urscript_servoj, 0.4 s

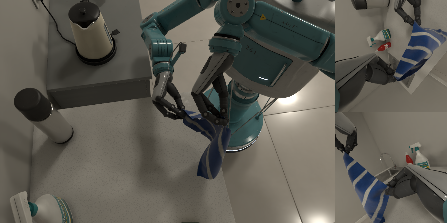R joints 43 40 -24 123 52 -44 78, 545 -94 1085, 19 93 -32, 97 -14 18, 0, tips 15 40 125, 21 48 125, 4 47 125. L joints 134 -8 -89 61 67 -102 -6, 570 19 1254, 36 80 -48, -77 54 34, 0, tips 12 -46 124, 22 -50 126, 3 -50 125. Torso joints 255. Camera 829 36 1749, -37 -23 -90, -58 82 3
servoj([0.7431, 0.6995, -0.4248, 2.1389, 0.9012, -0.7652, 1.3607]) # right
rq_move(255) # right
set_thumb([0.015, 0.040, 0.125]) # right
set_index([0.021, 0.048, 0.125]) # right
set_middle([0.004, 0.047, 0.125]) # right
servoj([2.3431, -0.1326, -1.5583, 1.0704, 1.1617, -1.7717, -0.0982]) # left
rq_move(255) # left
set_thumb([0.012, -0.046, 0.124]) # left
set_index([0.022, -0.050, 0.126]) # left
set_middle([0.003, -0.050, 0.125]) # left
set_torso([0.255])

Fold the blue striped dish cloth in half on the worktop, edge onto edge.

servoj([0.9111, 0.8045, -0.4593, 2.1125, 1.0954, -0.8816, 1.2322]) # right
set_thumb([0.021, 0.081, 0.101]) # right
set_index([0.017, 0.021, 0.109]) # right
set_middle([0.006, 0.033, 0.117]) # right
servoj([2.3740, -0.0543, -1.5576, 1.1131, 1.2822, -1.7659, 0.1683]) # left
set_thumb([0.021, -0.083, 0.101]) # left
set_index([0.018, -0.022, 0.109]) # left
set_middle([0.005, -0.037, 0.117]) # left
